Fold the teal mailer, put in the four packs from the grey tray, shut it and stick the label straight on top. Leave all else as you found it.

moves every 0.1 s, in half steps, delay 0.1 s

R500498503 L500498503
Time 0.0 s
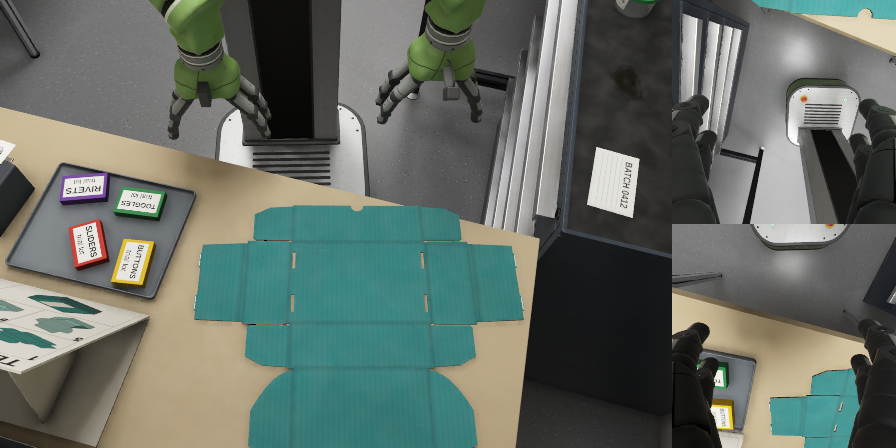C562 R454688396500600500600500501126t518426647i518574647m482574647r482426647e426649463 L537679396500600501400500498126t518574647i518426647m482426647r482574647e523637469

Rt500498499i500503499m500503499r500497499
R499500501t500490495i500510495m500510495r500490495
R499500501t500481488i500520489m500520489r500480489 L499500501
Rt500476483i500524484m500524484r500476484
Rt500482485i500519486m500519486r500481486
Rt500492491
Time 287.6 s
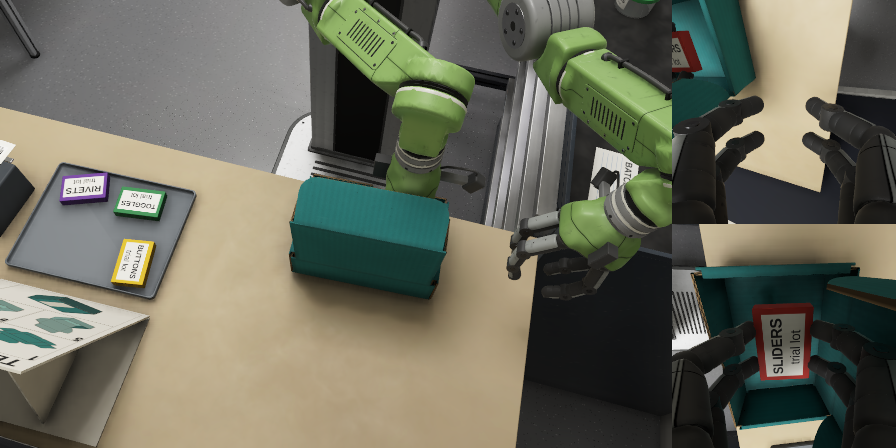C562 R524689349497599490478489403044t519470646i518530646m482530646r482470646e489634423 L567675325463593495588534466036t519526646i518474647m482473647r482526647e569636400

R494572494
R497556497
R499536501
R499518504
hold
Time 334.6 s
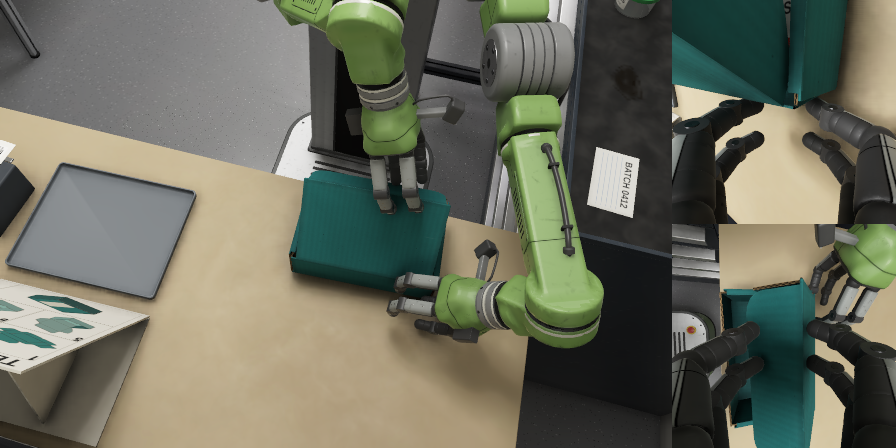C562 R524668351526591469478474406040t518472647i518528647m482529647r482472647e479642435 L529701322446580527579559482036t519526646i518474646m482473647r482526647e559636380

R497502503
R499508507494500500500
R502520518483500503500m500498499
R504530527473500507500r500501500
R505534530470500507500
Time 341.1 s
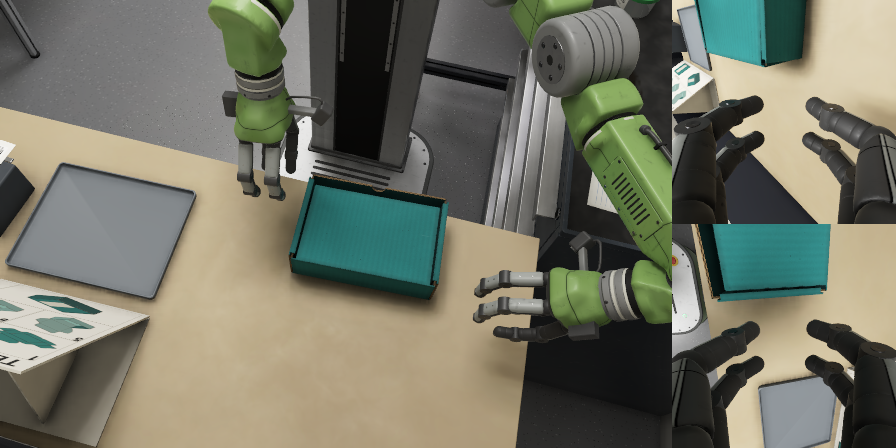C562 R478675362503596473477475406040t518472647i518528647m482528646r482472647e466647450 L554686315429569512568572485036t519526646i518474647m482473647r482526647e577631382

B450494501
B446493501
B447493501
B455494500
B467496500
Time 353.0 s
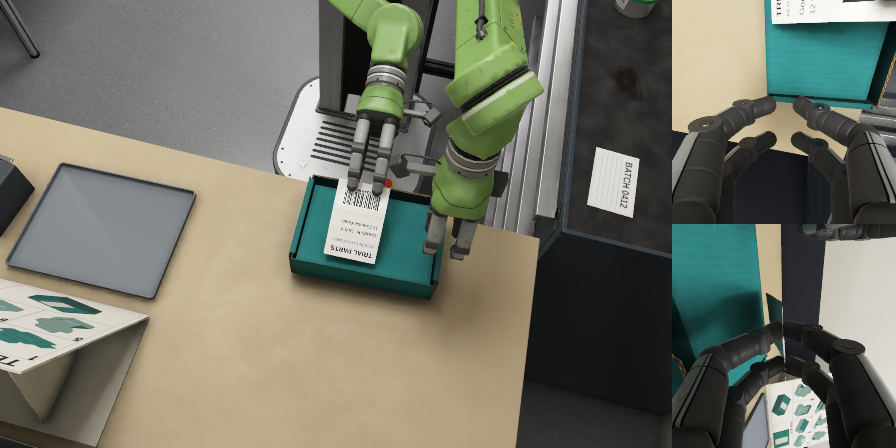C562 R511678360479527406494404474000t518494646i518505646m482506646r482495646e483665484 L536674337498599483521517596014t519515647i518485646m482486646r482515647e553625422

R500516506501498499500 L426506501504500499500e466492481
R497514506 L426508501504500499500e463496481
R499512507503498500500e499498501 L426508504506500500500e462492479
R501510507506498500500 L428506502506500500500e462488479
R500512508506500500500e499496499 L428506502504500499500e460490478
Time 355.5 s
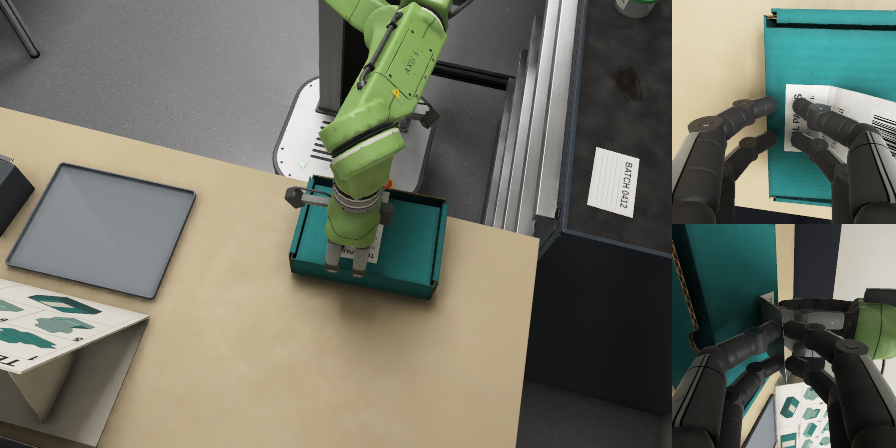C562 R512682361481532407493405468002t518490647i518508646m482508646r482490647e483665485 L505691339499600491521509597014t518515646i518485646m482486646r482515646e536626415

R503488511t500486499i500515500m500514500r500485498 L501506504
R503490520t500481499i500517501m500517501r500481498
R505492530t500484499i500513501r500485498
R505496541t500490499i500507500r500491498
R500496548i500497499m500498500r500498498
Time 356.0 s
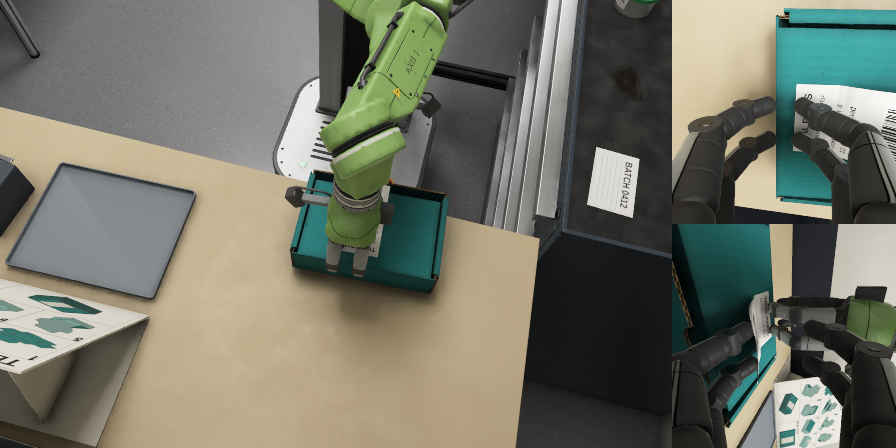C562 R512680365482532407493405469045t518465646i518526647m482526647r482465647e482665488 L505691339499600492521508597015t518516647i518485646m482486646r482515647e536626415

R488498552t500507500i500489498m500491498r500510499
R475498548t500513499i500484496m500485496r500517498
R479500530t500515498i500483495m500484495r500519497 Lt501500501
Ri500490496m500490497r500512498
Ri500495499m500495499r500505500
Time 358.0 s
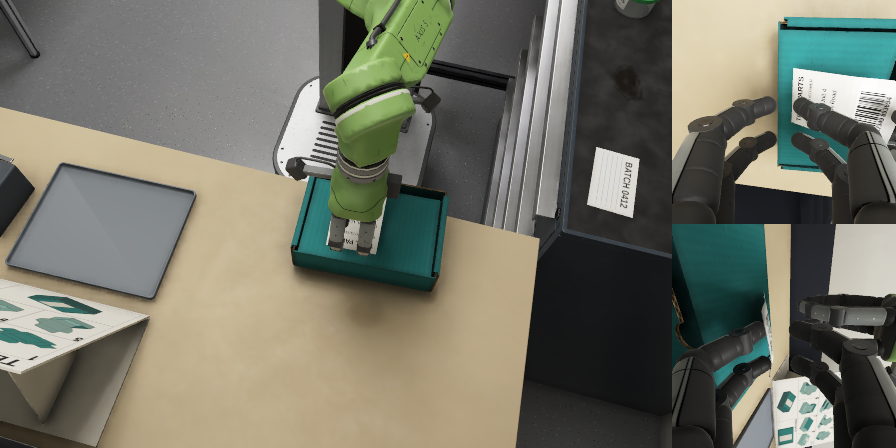C562 R512678364481532407493405469019t518478647i518512646m482514646r482479647e482665487 L506677341499600491521509597014t518515647i518485646m482486646r482515646e537621417

hold
hold
Ri500501501
L500506503
Ri500499500 L501518504
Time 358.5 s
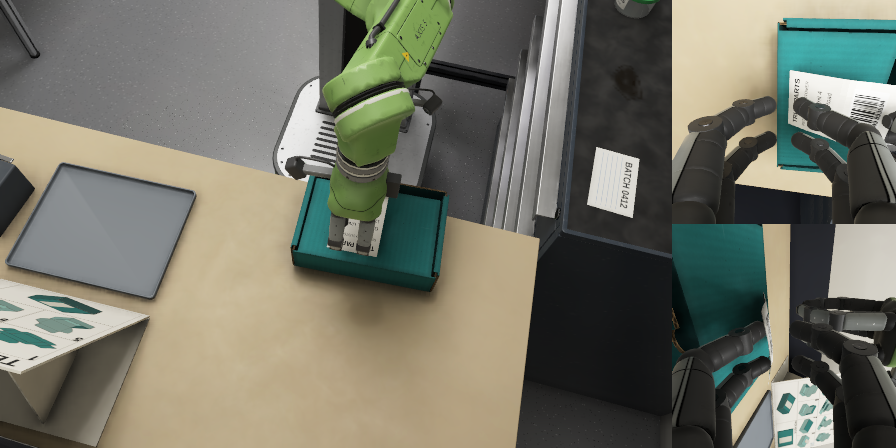C562 R512678364482532407493405469019t518478647i518513646m482515647r482479646e482665487 L506677341499600491521509597014t518515647i518485646m482486646r482515646e537621417

Rt500499500i500500499m500501500r500499500 L500528506
Rt500498500i500501499m500502500r500498500 L500532506
R500502503t500497500i500503500m500503500r500497500 L501528507
R500508503t500496500i500504500m500504500r500496500 L501522507
R500514503t500494500i500511501m500510500r500493500 L501520507
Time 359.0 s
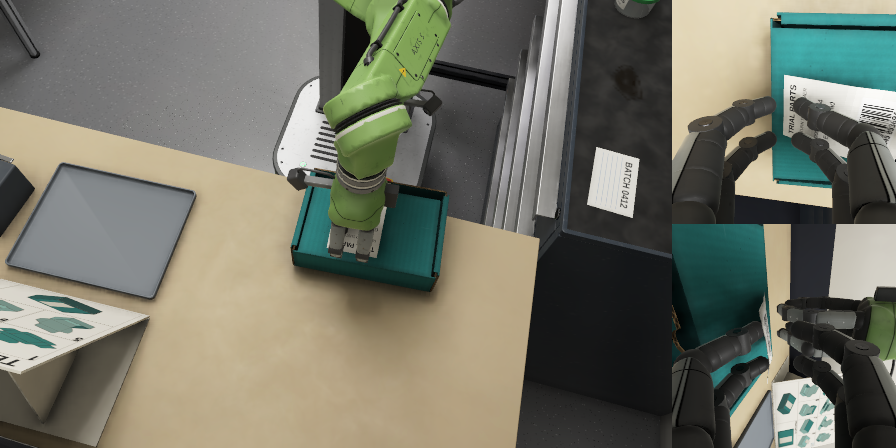C562 R512679364482532407493405469023t518475647i518514646m482517647r482477646e482665487 L506685342499600492521508597014t518515647i518485646m482486646r482515646e537624418

R500516503t500494500i500511501r500493500 L499522507
R500512503t500495500m500507500r500494500 L499520507
Ri500505500r500496500 L500516506
Rt500500499i500498500m500498500r500499500 L499514504
Rt500507499i500490498m500490498r500510499 L500514503
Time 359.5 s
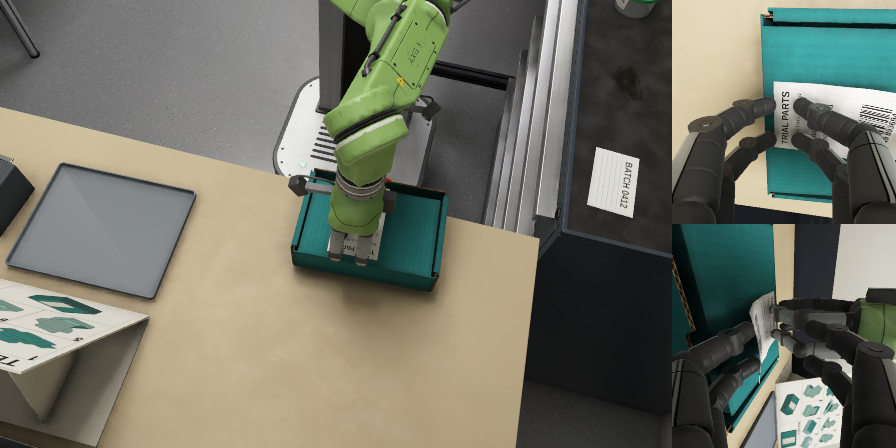C562 R512682364482532407493405469042t518468647i518526647m482527647r482468646e482666487 L506690343499600492521508597014t518515647i518485646m482486646r482515646e537628419

Rt500514497i500480494m500480494r500520495e500498497 L500512503e500512497
Rt500520494i500474489m500474489r500528490
Rt500511497i500487495m500487495r500517494 Lt500499500i500503499m500504499r500497499
Rt500506499i500496500m500496500r500509497 Lt500495499i500508497m500509497r500492498
Rt500500502i500504505m500504505r500501501 Lt500493498i500511496m500511496r500490497
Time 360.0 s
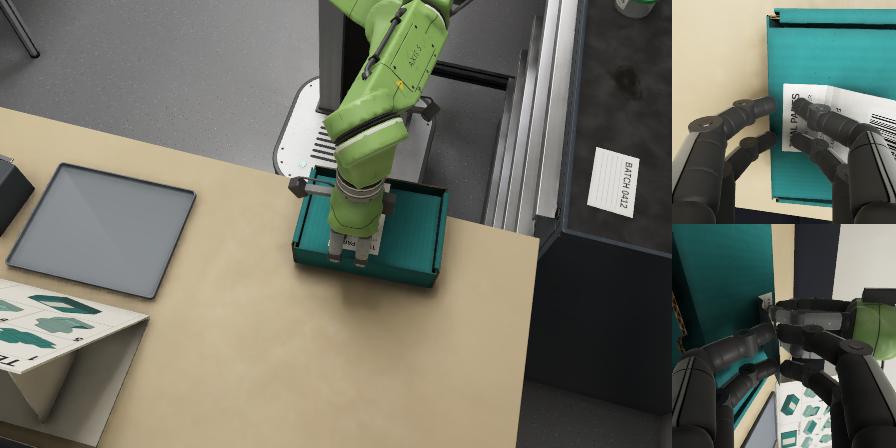C562 R512682364482532407493405469002t518485643i518502639m482503639r482487643e482666487 L506691343499600492521508597012t518514646i518486646m482487646r482514645e537629419

Rt500499502i500505504m500505504r500499502 Lt500501501i500497501m500496501r500503501
R500498503i500504503m500504503 L501508501
Rt500488499i500512503m500513503r500493498 Lt501507504
Rt500488497i500512502r500493498 Lt501507503r500505502
Rt500489497i500511502m500511502r500493498 L501508504t500507504r500505503
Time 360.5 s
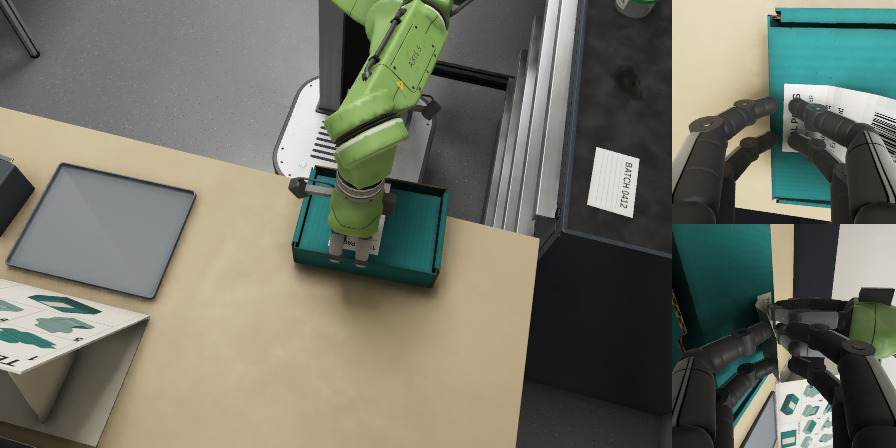C562 R512681364482532407493405469017t518479644i518512645m482514645r482482644e482666487 L506691342499600491521509597009t518511645i518486646m482486646r482512645e537629418

Rt500489498i500512501m500511501r500493497 Lt500508503r500505502
Rt500494501i500512501m500511501r500493498 Lt500509503r500505502
Rt500498502i500512500m500511500r500492498 Lr500505502
Rt500500502i500508500r500490499 Lt500509503r500505502
Rt500499501r500491501 Lt500509503r500506502
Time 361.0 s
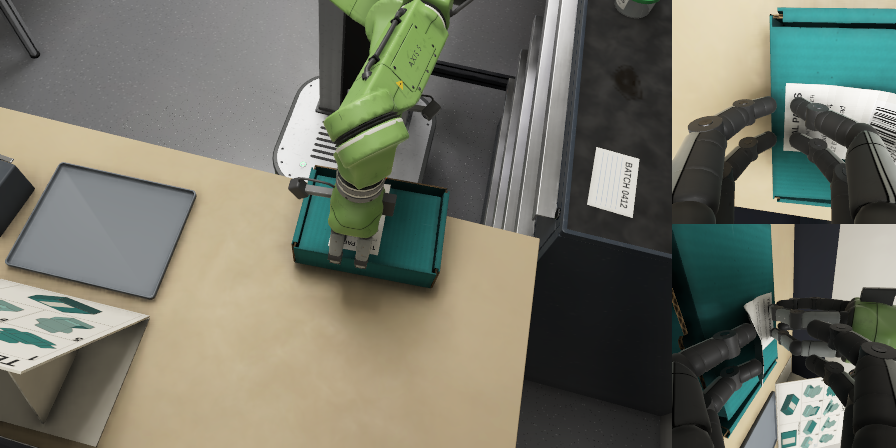C562 R512682364482532407493405469045t518469643i518530646m482530647r482470641e482666487 L506691342499600491521509597012t518513646i518485646m482485646r482513646e537629418

Rt500498500r500496503 Lt500509503
Rr500504503 Lt500510503
Rr500506503 Lr500506502
Rr500507503 Lt500510503
Rr500509501 Lr500506502
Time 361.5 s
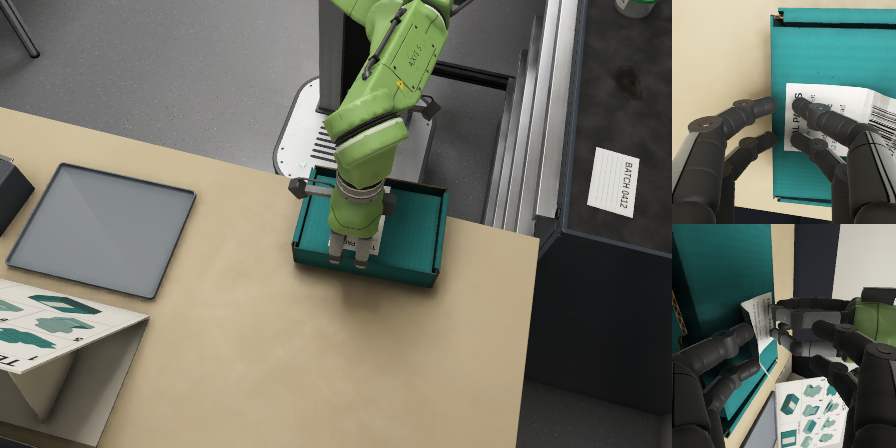C562 R512682364481532407493405469050t518467643i518532646m482532646r482470644e482666487 L506691342499600491521509597013t518514646i518485646m482485646r482514646e537629418

R500498503r500508499 Lr500506502
R500498508503500500500t500499500r500505497 Lt500509503r500506502
R502498513504500499500t500498500r500498497 Lr500506502
R502498513504500499500r500493497 Lr500505503
R504496513504500499500t500499500r500492499
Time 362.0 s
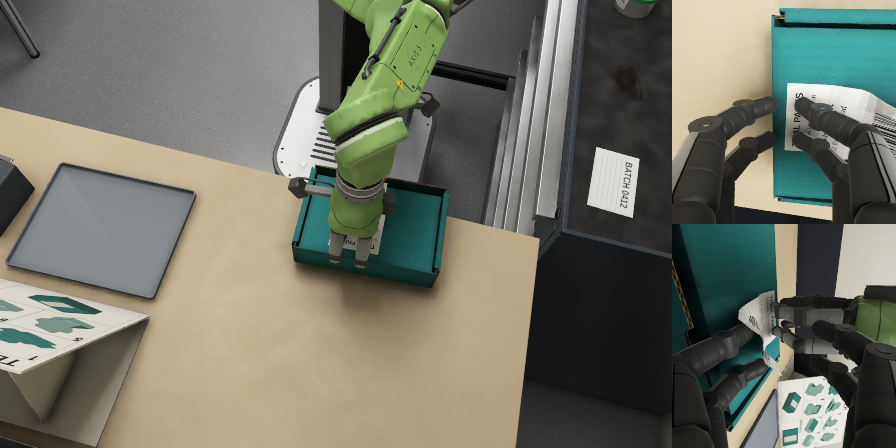C562 R512682366482535408492406466050t518466643i518532646m482532646r482474642e481665488 L506691342499600491521509597015t518517647i518485646m482485646r482516647e537629418

R504498513506500500500r500497502
R503500511506500500500r500503502 Lt500506502
R503498511504500499500r500505502
R503496508r500503502 Lt500505502
Rr500501502 Lr500504501
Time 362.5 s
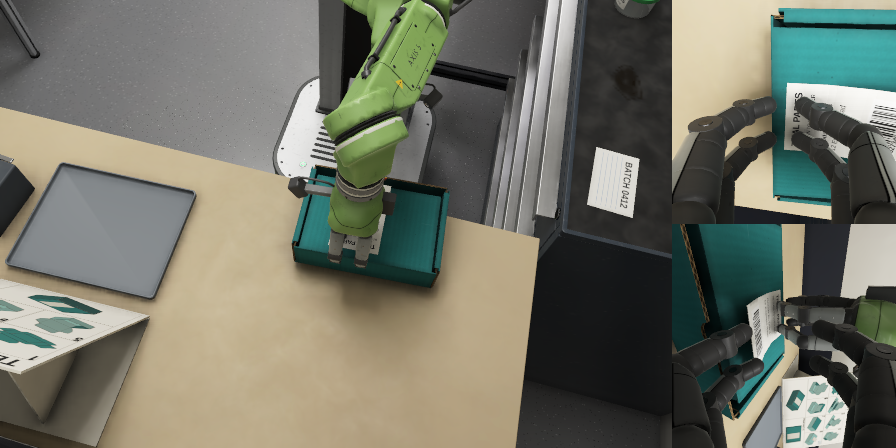C562 R513681369482538409492408463051t518466643i518532646m482532646r482473644e481665489 L506691342499600491521509597016t518517647i518485646m482485646r482516647e537629418

Rr500499502 Lt500504502
Rr500499502
hold
Lt500504501
Lt500503501
R500500500 Lr500503501
hold
R500500500
Lt500502501
hold
R499498504 L501510504
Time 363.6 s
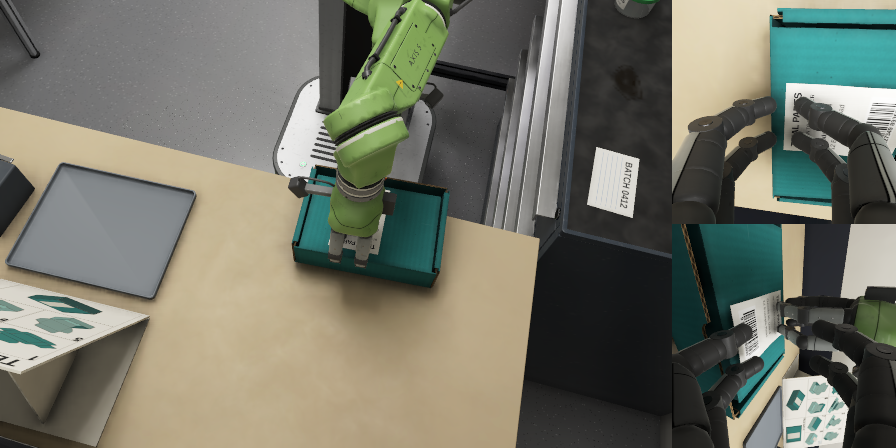C562 R513681369482538409492408463051t518466643i518532646m482532646r482472647e481665489 L506691342499600491521509597015t518516647i518485646m482485646r482515647e537629418

R490486521 L501500504r500503501
R479474541 L501488507t500502501
R452472551 L504486524503500500500t500501501
R427474554499502501500 L507492541504500499500t500498499r500499499
R413478552501502501500 L509498548506500497500r500497499
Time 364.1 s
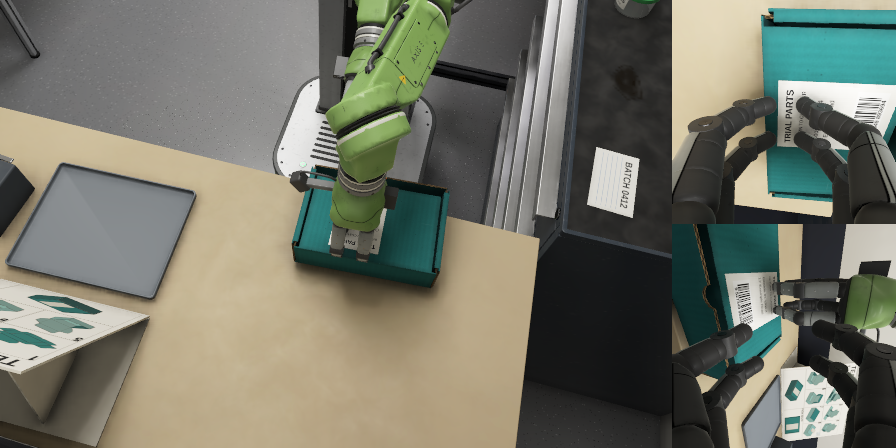C562 R506676377482538409492408463051t518466643i518532646m482532646r482472647e476666496 L507689345499600493521507598017t518518648i518485646m482485646r482518648e538629420

R407480543506502500500 L507502544507500499500t500498499
R403478528511502497500 L504512527
R400474514520502497500 L503524508
R398472507524502496500
R398474507524502496500
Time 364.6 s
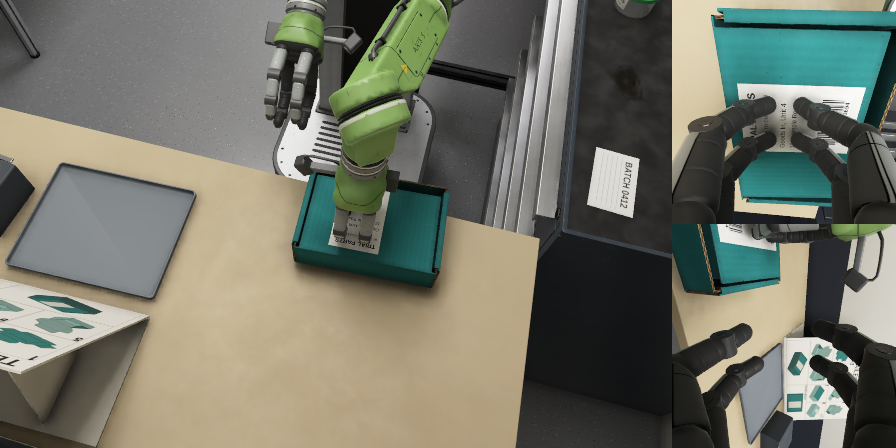C562 R480670386483549414489413452051t518466643i518532646m482532646r482472647e468663509 L508691353500600496521504598014t518516647i518485646m482485646r482515646e540632425

R395474507524502496500 L501496501
R402476505524502496500 L503486506
R441484503516500498500 L507486532
R482492504506500500500 L510496561
L510510549
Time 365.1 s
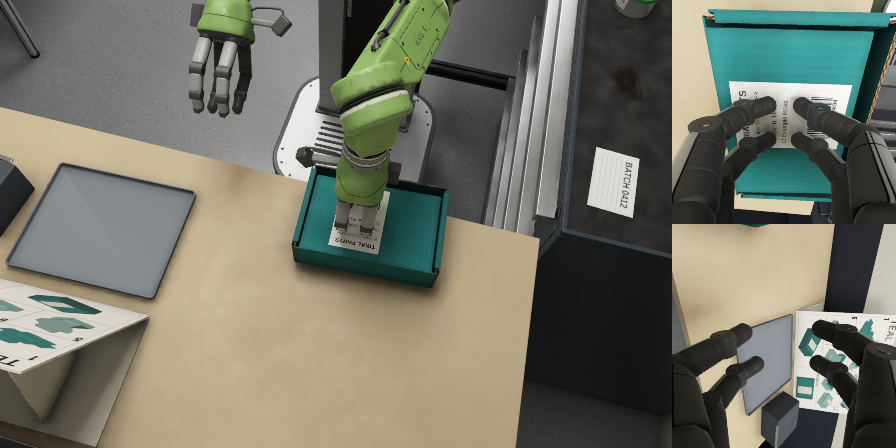C562 R458666387485564425486423437051t518466643i518533646m482532646r482472647e469658505 L509690357500600497521503598014t518515647i518485646m482485646r482515647e541632428

R503496506 L506520520
L501518504
L500508500
L500496500
L501486501
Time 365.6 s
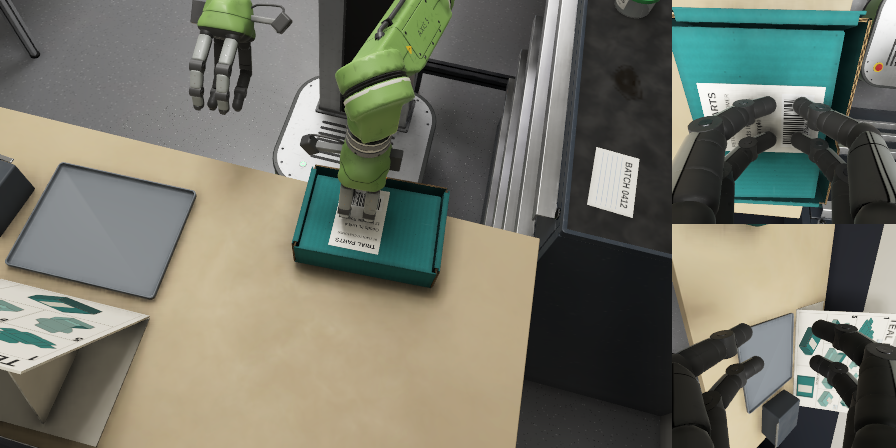C562 R458665388484564425486423438051t518466643i518533646m482532646r482472647e469658504 L510692362500600497521503598014t518515647i518485646m482485646r482515646e542635433

L504484516
L506494531
L506510525
L504522510
L503518500
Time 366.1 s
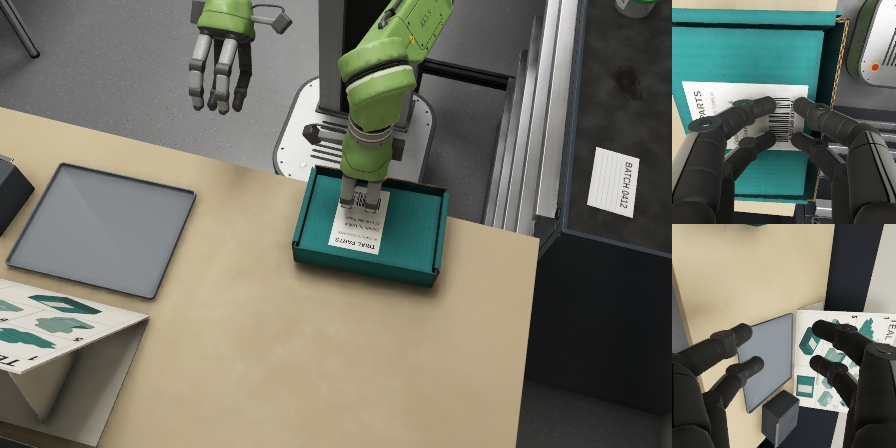C562 R458665388484564425486423438051t518466643i518533646m482532646r482472647e469658505 L511692366500600496521504598014t518515647i518485646m482485646r482515647e544636437

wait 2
Lt500499500
hold
Lm500499501
Lt500498500
hold
R501500499
hold
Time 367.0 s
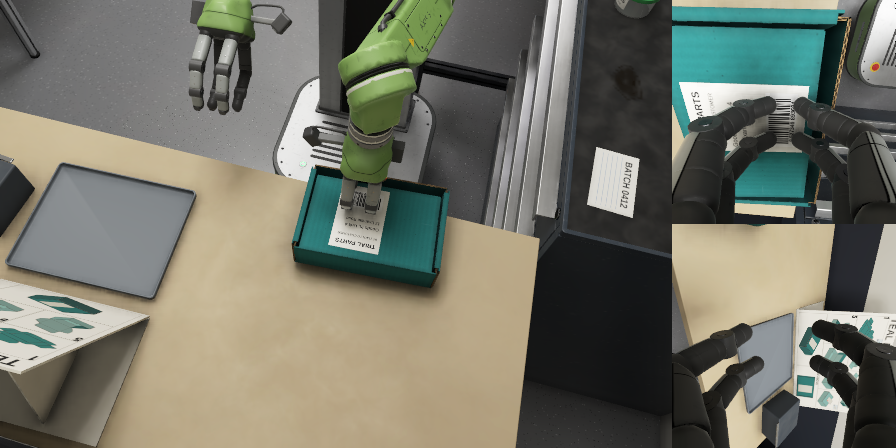C562 R458665387484564425486423438051t518466643i518533646m482532646r482472647e469658504 L511692365500600497521503598015t518516647i518485646m482486646r482516646e543636436

hold
Lt500498500m500498501
Lr500499501
hold
L501502501t500498499r500498500
L503488500e500500500
L507462501t500501500r500499500e501492499
L514434503
L537430502497504503500m500501500r500501500
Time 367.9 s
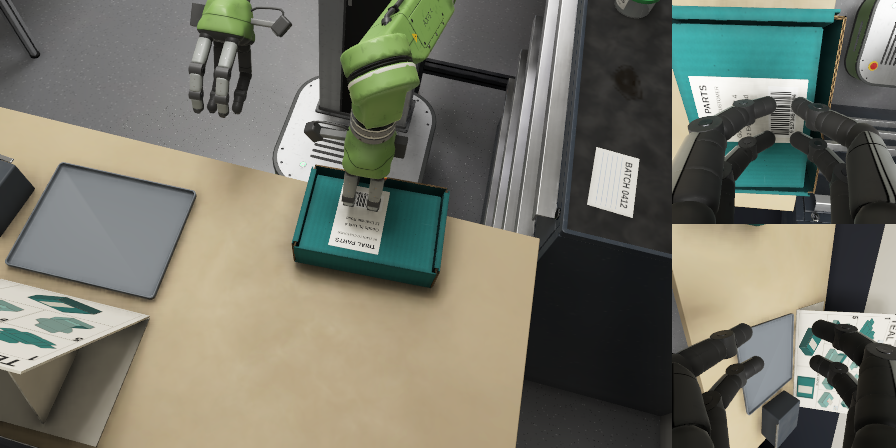C562 R458666387484564425486423437051t518466643i518533646m482532646r482472647e469658504 L512686365500600497521503598013t518514646i518485646m482484647r482514647e544636436

L566448501496508507500m500501499
R503498503 L583462498494512509500
L589470498494512509500
L589472501494512509500
L589472501494514509500
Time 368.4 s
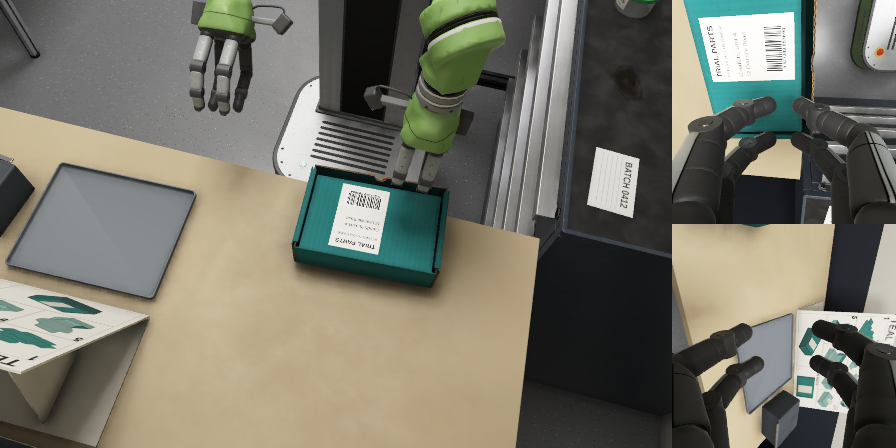C562 R458665387484564425486423438051t518466643i518533646m482532646r482472647e469658504 L531674364492599492529510595014t518515647i518485646m482485646r482515647e553633440

Re500498500 L588472499494512509500e538508504
Re500496500 L589472501496512507500e535510498
L589474501494512506500e535500498
L589474498493512507500e537494497
L568482499496510507500
